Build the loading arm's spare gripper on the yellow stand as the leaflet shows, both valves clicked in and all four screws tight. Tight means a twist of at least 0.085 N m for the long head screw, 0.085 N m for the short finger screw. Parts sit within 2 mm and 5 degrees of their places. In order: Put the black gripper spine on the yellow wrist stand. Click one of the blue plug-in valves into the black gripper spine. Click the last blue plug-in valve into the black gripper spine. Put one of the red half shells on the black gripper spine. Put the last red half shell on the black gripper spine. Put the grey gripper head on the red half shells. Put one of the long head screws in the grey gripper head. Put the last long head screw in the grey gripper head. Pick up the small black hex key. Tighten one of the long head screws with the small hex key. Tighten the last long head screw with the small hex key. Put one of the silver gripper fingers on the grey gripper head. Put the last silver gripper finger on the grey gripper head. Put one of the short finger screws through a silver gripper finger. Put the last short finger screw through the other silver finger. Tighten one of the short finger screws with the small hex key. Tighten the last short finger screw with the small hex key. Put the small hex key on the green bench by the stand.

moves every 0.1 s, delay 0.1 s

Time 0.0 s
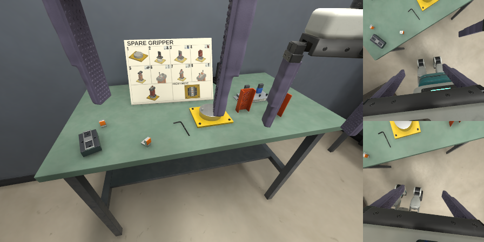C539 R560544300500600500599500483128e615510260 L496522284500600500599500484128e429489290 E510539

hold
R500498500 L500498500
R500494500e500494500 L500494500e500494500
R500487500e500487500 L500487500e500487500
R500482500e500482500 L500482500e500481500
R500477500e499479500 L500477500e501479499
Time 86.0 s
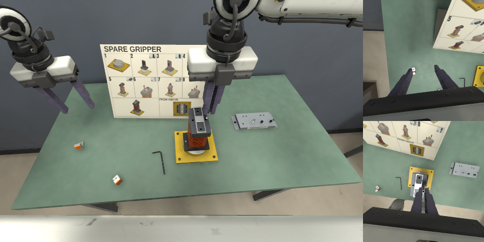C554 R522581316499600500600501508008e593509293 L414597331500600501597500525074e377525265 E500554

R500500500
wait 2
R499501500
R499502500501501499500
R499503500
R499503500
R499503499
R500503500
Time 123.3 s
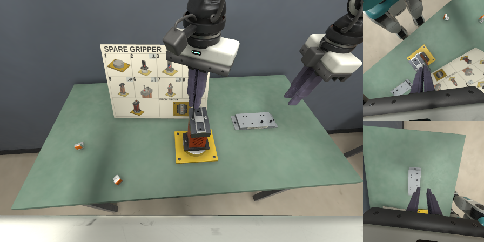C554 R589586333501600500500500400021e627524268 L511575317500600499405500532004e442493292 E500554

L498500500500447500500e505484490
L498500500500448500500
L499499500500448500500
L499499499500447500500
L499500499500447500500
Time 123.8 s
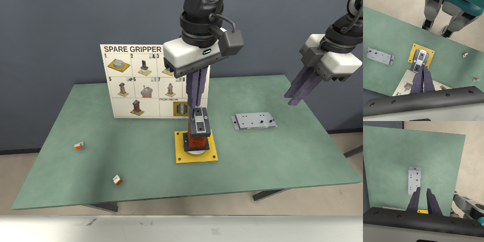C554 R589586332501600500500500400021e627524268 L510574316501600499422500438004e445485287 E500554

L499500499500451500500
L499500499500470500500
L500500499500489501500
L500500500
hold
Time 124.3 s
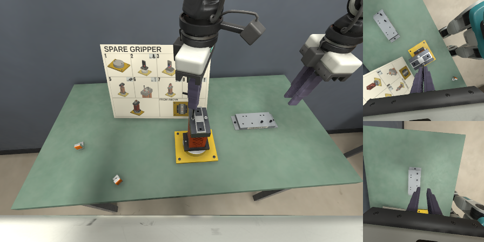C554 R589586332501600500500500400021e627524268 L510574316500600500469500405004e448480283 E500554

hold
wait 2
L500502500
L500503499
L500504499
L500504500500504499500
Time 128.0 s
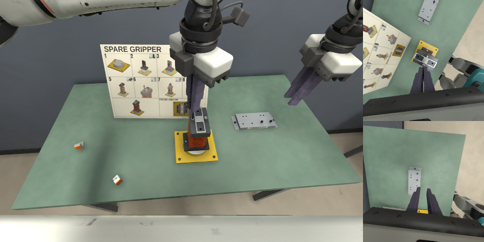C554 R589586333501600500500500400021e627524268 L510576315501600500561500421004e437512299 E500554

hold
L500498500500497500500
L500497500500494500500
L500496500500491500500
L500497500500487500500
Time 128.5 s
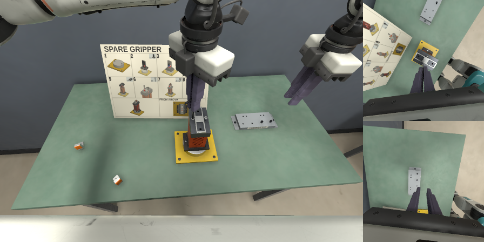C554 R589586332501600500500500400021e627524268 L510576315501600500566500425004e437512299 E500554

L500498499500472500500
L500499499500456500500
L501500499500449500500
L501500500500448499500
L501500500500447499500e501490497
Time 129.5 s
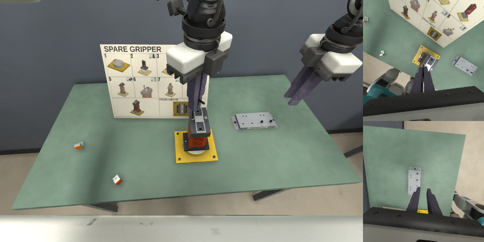C554 R589586332501600500500500400021e627524268 L511575315500600501566499575004e438504297 E500554

L501500501500447500500
L502499501500447500500
L501500501500447500500
L500500501500447499500e503488495
L500500501500447499500
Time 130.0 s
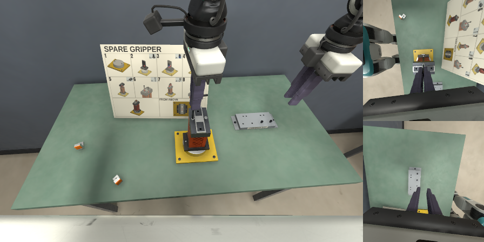C554 R589586332501600500500500400021e627524268 L511575316499600500473500596004e440499295 E500554

L500499501500448500500
L500499502500448500500
L499499501500447500500
L499499500500447500500e505484491
L498500499500447500500
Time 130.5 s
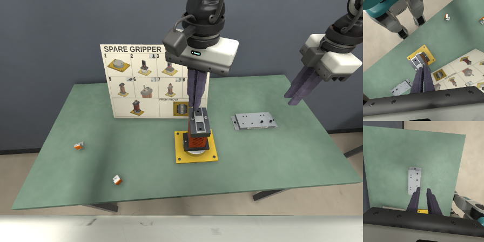C554 R589586332501600500500500400021e627524268 L511575317500600499405500530004e441493292 E500554

L499501499500447500500
L499501500500448500500
L499500500500448500500
L499499499500447500500
L500499499500447500500
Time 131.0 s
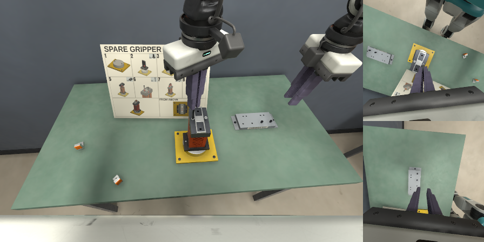C554 R589586332501600500500500400021e627524268 L510575316500600500423500436004e444485287 E500554

L500500500500451500500
L500500500499470500500
L500500500499489500500
L500500500500498500500
hold
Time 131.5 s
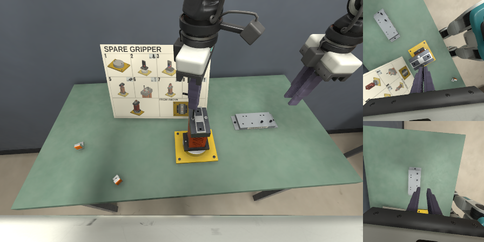C554 R589586332501600500500500400021e627524268 L510575316501600499470500404004e448481283 E500554

hold
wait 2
L500501500
L499503500
L499504500
L500504501500504500500
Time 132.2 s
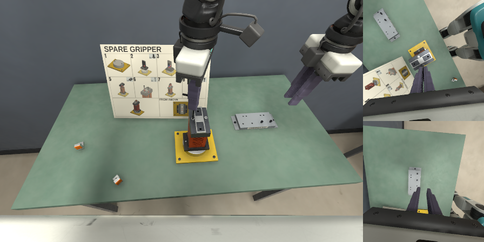C554 R589586333501600500500500400021e627524268 L510576316501600500470500405004e448481283 E500554

L500503501500523500500e498505504
L500501501500543500500
L500501500500552500500
R500500500 L500501500500554500500
L500500500500554500500
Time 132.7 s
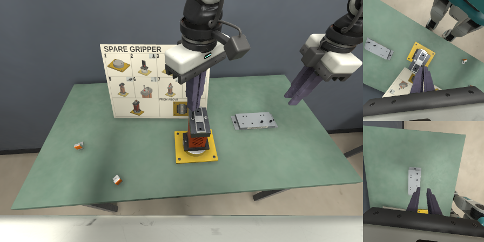C554 R589586332501600500500500400021e627524268 L510576316500600500419500441004e446484286 E500554

L501500500500554500500
L501500500500554500500
L501501500499555500500
L501501500499555500500e496513507
L500500499500554500500
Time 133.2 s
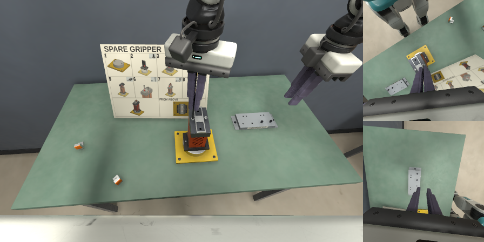C554 R590586332501600500500500400021e627524268 L511576317499600500408500539004e442493292 E500554

L500500499500554500500
L500500499500554500500
L500500499499554500500
L500500499500554501500
L499500499500554501500e499508504
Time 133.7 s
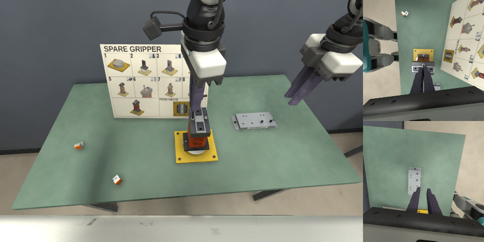C554 R590586332501600500500500400021e627524268 L511576316500600500485500599004e439499295 E500554

L499500499500554501500
L498500499500554500500
L498500499500554500500
L498500499500554501500
L499500500500555501500e501506502
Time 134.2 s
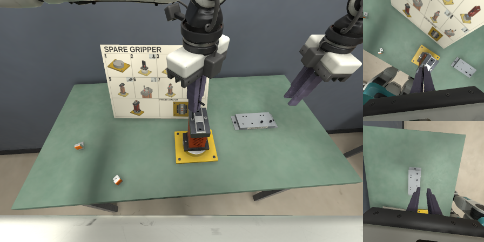C554 R589587332501600500501500400021e627524268 L511577315501600501577499564004e437505297 E500554

L499500500500555501500
L499500500500554501500
L498501500501554501500
L498501500500554500500
L498501500500554500500
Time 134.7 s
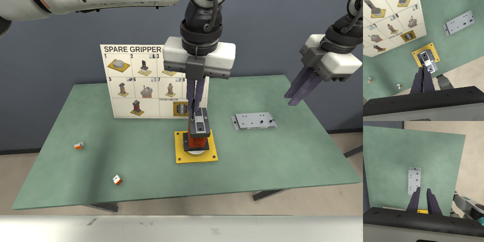C554 R589586332501600500500500400021e627524268 L511577315501600501595499468004e437510299 E500554

L499501501500550501500
L499501500500532501500
hold
hold
hold
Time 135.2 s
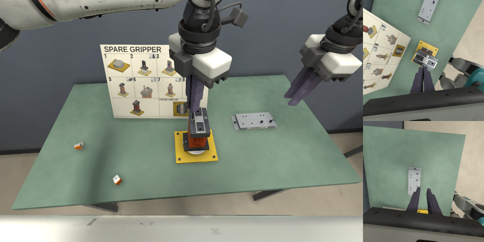C554 R590586332501600500500500400021e627524268 L510577315501600500561500421004e436513299 E500554

L500498500500497501500
L499497500500493501500
L499495500500491500500e500492498
L500495500500487500500
L501497500500472500500
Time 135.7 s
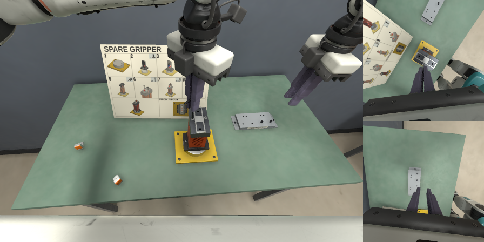C554 R590586332501600500500500400021e627524268 L510575315501600501569500428004e436512299 E500554

L502500499500456500500
L502500499500449500500
L501500500500448500500
L501500500500447500500
L501500500500447499500e502490497
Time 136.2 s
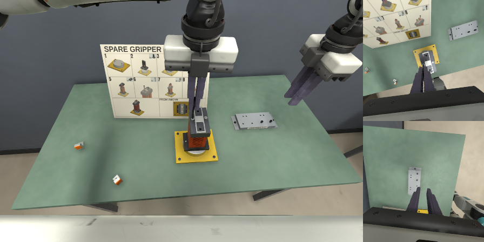C554 R590586332501600500500500400021e627524268 L511575315500600501600500504004e437508298 E500554

L501500500500448499500
L500500500500448499500
L501500501500447500500
L501499501500447500500e504488496
L501499501500447500500
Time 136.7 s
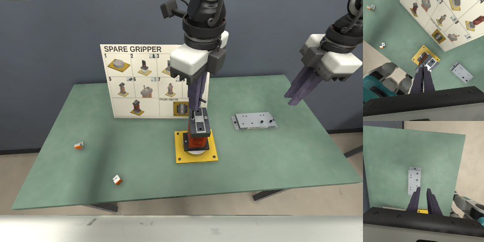C554 R590586332501600500500500400021e627524268 L511575316499600500551500586004e439504297 E500554

L500499500500447499500
L500500500500447499500
L500500500500448500500
L500500501500448500500e505487494
L500500501500447500500
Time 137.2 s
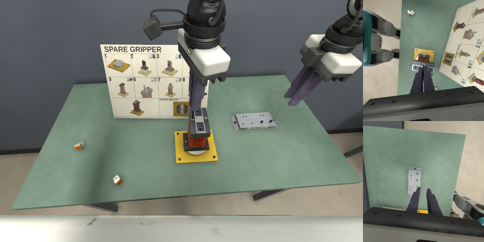C554 R590586332501600500501500400021e627524268 L511575316499600500456500590004e440498294 E500554

L499500501500447500500
L499500501500447500500
L499500500500447500500
L499500500500447500500e506485491
L499500500500448500500
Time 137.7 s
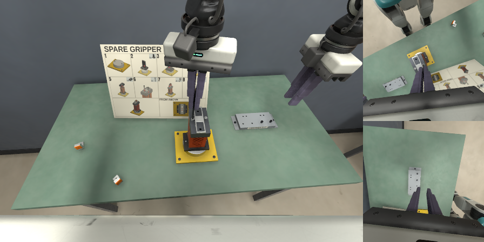C554 R590586332501600500500500400021e627524268 L510575316500600499401500511004e442491291 E500554

L499499500500448500500
L499500500500447500500
L499500500500447500500
L499500499500448500500
L499500499500451500500
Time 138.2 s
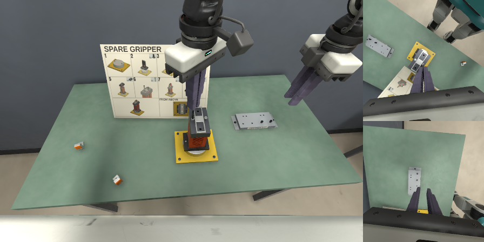C554 R590586332501600500500500400021e627524268 L510575316501600500437500423004e445484286 E500554

L500500499500469500500
hold
hold
L500500500500500500500
hold
hold
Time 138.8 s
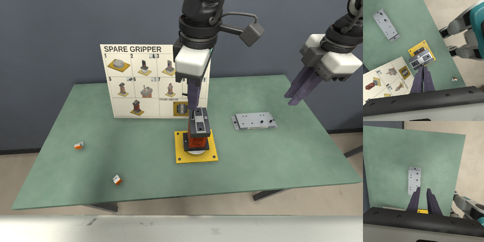C554 R590586332501600500500500400021e627524268 L510575316501600500470500405004e448480283 E500554

hold
L500501501
L501503501
L501504500
L500504500500504500500
L500503501500523500500e497505505
L500502501500543500500
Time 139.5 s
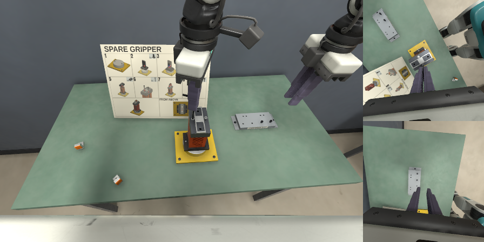C554 R590586332501600500500500400021e627524268 L510576316500600500467500406004e448481283 E500554

L500500501500552500500
L500500501500554500500
L501500501500554500500
L501500501500554500500
L501500500500554500500
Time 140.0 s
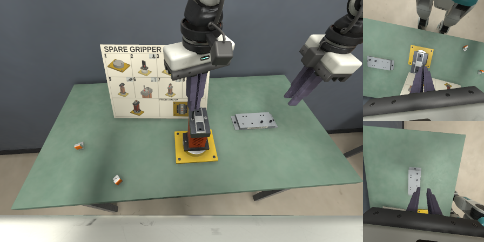C554 R590587332501600500500500400021e627524268 L510577316500600500405500469004e444488289 E500554

L501500500499554500500
L501500500499554500500e496512506
L501500500500554499500
L501501500500554499500
L501501500500554500500
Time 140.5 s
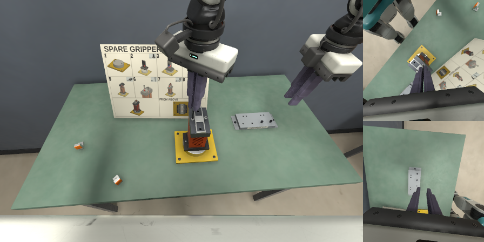C554 R590586332501600500500500400021e627524268 L511576317499600500424500565004e441495293 E500554

L501501499500554500500
L501501499500554500500e497509504
L500501499500554500500
L500501499500554500500
L499501500500554500500
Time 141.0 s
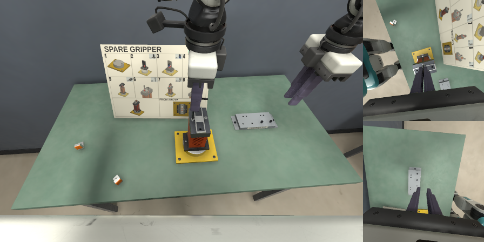C554 R590586332501600500500500400021e627524268 L511577316499600501516500599004e440502296 E500554

L499501500499554500500
L499501500500555500500e497509503
L499501500500555500500
L499501500500554500500
L499501501500554500500
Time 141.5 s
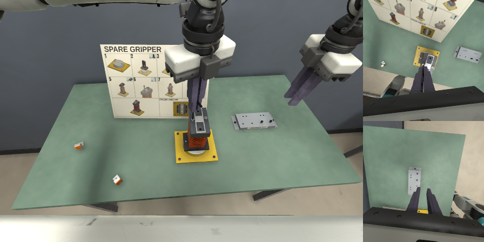C554 R590586332501600500500500400021e627524268 L511577315500600501593500537004e438507298 E500554

L499501501501554500500e497505501
L499500501501554500500
L499500501501554500500
L500500501500550500500
L500500501501532500500
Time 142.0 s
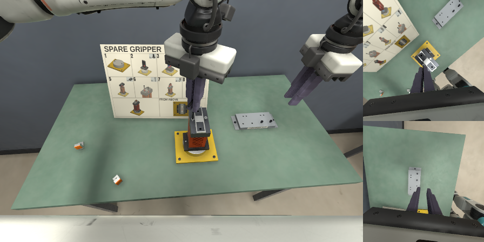C554 R590586332501600500500500400021e627524268 L510577315501600500580499441004e437511299 E500554

hold
hold
L500500501500500500500
hold
hold
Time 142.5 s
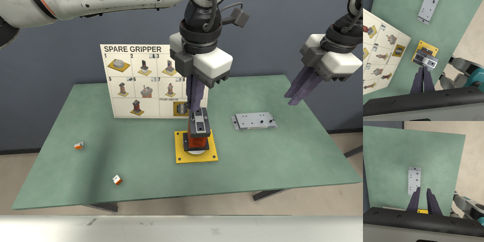C554 R590586332501600500500500400021e627524268 L510577315501600500561500420004e437513299 E500554

L500499501501496500500
L500497501501493500500
L500495501501491500500
L500494501500487500500
L500496499500472500500
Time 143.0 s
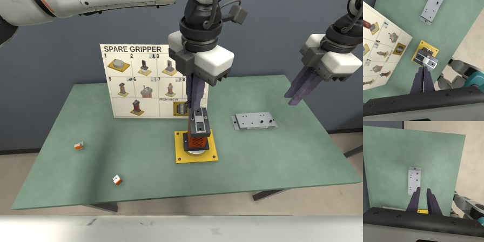C554 R590586332501600500500500400021e627524268 L510576316501600501567500426004e437512299 E500554

L501499499500457500500
L501500499500449500500e502489497
L501500500500447500500
L501500500500448500500
L501500500500448499500
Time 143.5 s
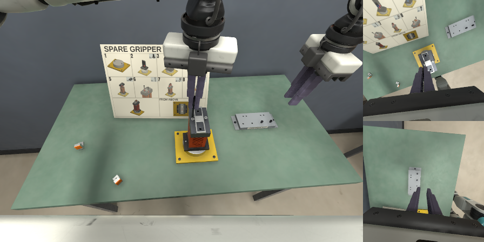C554 R590586332501600500500500400021e627524268 L511575316500600501600500494004e438507298 E500554

L501500500500447499500
L500500500499447499500e501488496
L500500501500447500500
L500499501500447500500
L501499500500447500500
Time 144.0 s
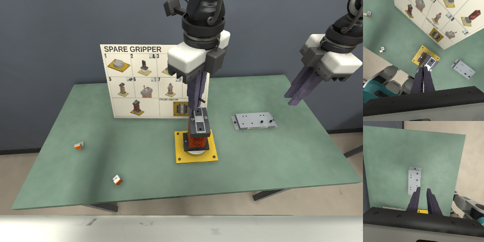C554 R590586332501600500500500400021e627524268 L511575316499600501559500581004e439502296 E500554

L500500500500448500500
L500500500500448500500
L500500501500447500500
L500500501500447500500e503487494
L500501500500447500500
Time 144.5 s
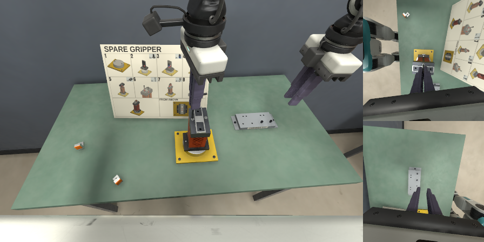C554 R590586332501600500500500400021e627524268 L511575316499600500465500593004e440498294 E500554

L499500500501447500500
L499500501501448500500
L499500501500448500500
L499500501500447500500e506486491
L499500500500447500500
